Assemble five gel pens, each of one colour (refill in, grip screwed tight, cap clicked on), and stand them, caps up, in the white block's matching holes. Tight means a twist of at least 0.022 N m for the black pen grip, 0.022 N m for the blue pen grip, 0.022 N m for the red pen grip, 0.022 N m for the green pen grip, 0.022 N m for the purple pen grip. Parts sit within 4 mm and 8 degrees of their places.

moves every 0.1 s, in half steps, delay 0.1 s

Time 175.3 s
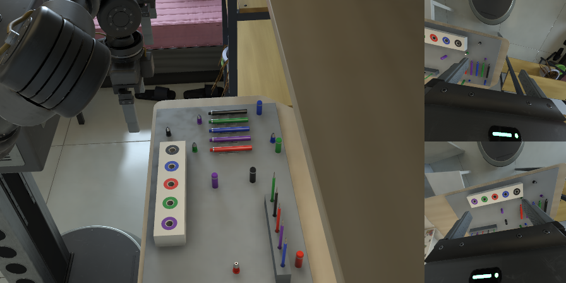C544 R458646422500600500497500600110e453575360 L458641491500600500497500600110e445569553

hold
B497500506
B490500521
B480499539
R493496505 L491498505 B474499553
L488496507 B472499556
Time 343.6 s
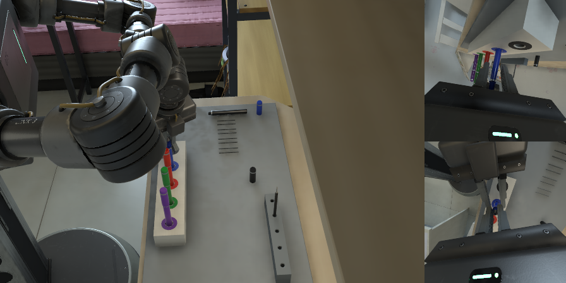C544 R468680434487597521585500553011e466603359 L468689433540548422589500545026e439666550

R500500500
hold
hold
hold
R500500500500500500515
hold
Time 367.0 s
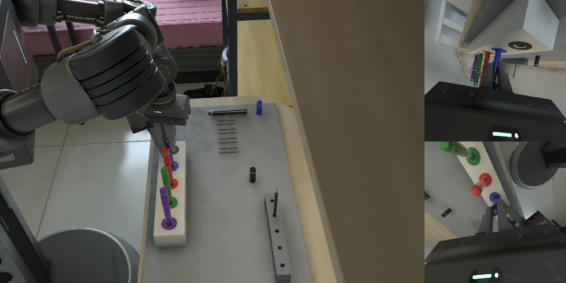C544 R468681433500600500405500531011e466589375 L468689433539548422589500545012e439666550

R500500500500560500500e500498496
R498500499502532501500
hold
hold
hold
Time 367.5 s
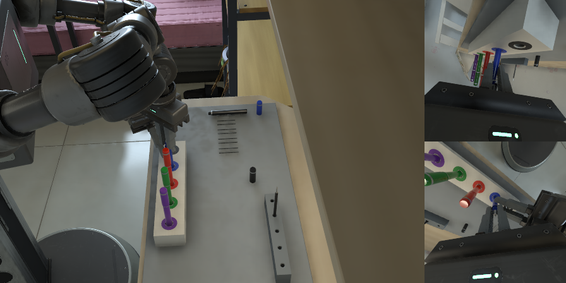C544 R468681433500600501423500564011e466590375 L468689433539548422589500545012e439666550

R500500500500500500515 L500500500500500500517
hold
hold
hold
hold
hold
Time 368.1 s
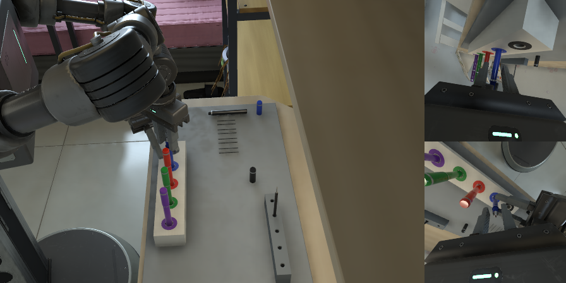C544 R468681433500600501423500564026e466590375 L468689433539549422589500545029e439666550

R499496502 L496498504502502501500
R501486503 L490494511507510504500
R512472512500494500500 L483488525518524504500
R530460530501486498500 L469482545534542508500
R551456554504476496500 L462484568547560510500
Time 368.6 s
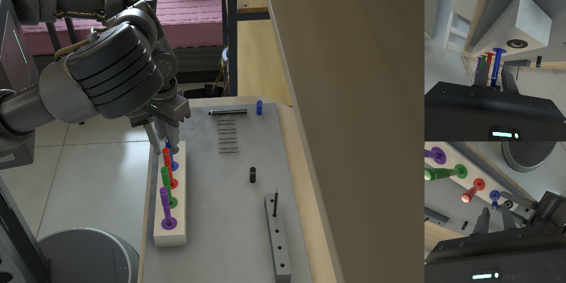C544 R470677435500600501421500562026e465589375 L466688436530555422594498535029e441661552

R575462578507466495500e503484557 L462492590558572509500
R591478592509458495506e508494573 L470508606564576505500
R598496600510454494500e514508585 L484520613566580497500
R599512602512454495500e517522591 L503530615566580488500e508374444
R600526601512454495500e519534597 L522532614562580479500e501372431
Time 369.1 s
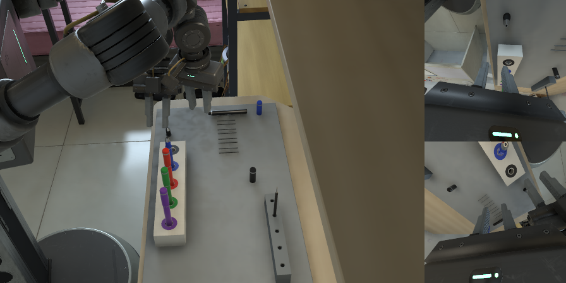C544 R489671455502600508406500534026e466586390 L459689460490588454596497474029e445630551

R598538600513454495500e519544601 L542528608557580470500e494386426
R594550598513452497500 L561524602554582462500e489396423
R589560595513452497500 L581518589550580453500e485412432
R586570592513454497500 L597510575542580447500
R580574582512458499500 L606504557533578443500e493474483
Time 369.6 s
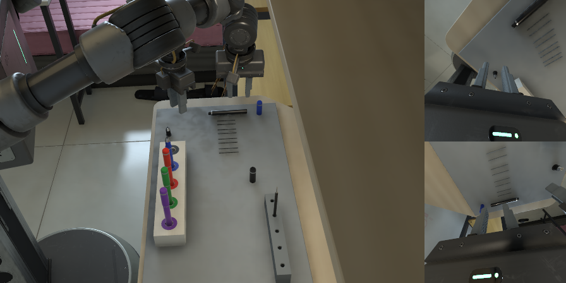C544 R512682478498598518400499496032e470598416 L473695483505600501558498419029e443604535

R566568569509464500500 L608500538526576444500
R548550553507472499500 L597498526519566449500
R527530531505482498500 L574496512511550459500
R512514512504492497500 L545496504505532471500
L521498499
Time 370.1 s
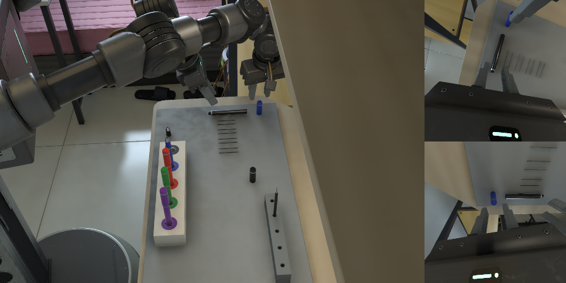C544 R525694491492597523404499471032e468621441 L495695491545589503508500400029e442601535

L507500499500506496500
hold
hold
L500500500
hold
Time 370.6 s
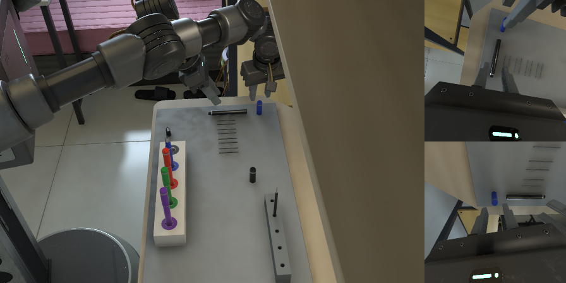C544 R525694491493597523404500471032e468622442 L496695491548588501503500400029e442602537

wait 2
R500508500 L500510500
R500518500 L498522499501500498500
R500532500 L498540499
R501540498 L498552499
R499538497 L500548500
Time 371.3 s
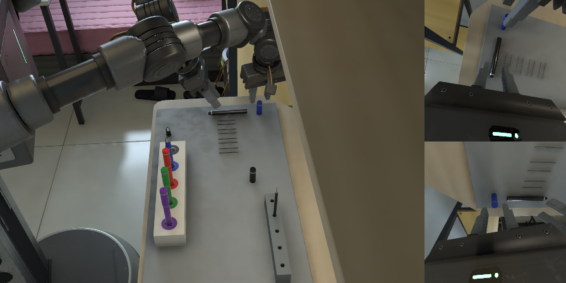C544 R525697491493597523404500471032e468624442 L496699490549587502503500400029e443605537

R498528499500500500468 L500536500500500500471
R498516499 L497520501
R500508500 L497508501
R500502500
L500500500
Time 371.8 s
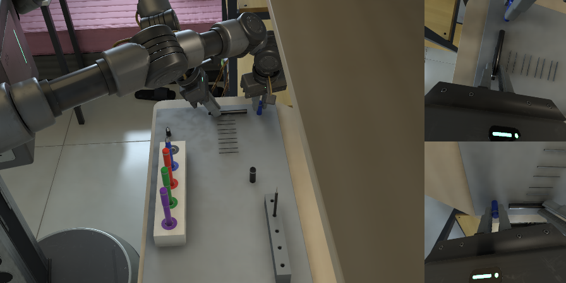C544 R525704491493597523404500471014e468628442 L496707491549587502503500400012e445611536

hold
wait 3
R498496499500498500500 L500496500
R492488494500496500500 L500490500
R479472479500486500500 L498482499498496504500
R460456458500474500500 L494474499498488508500
